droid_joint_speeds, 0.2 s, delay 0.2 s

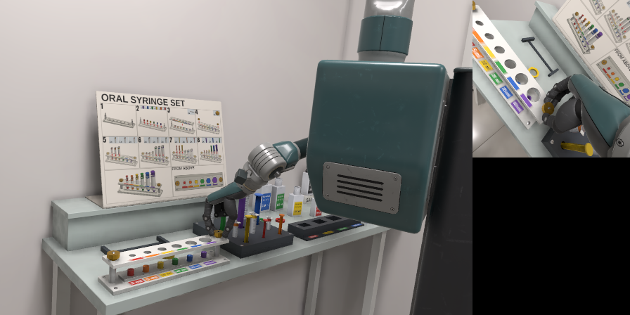R joints 72 69 -101 135 -152 64 -102, 424 -171 75, 1 0 -100, 100 9 0, 17, tips 14 27 124, 24 59 125, 6 59 125, -9 40 60, -21 39 55. Torso joints 755. Base. Camera -87 645 411, 50 -85 -15, -85 -52 10

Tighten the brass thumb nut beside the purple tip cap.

[-0.12, -0.70, 0.29, -0.35, 0.63, 1.46, 1.73, 0.98, 0.000, 0.000, 0.000, 0.000, 0.000, 0.000, 0.000, 0.000, 0.000, 0.000, 0.000, 0.000, -0.002, 0.005, -0.006, -0.002, 0.000, 0.000, 0.00]
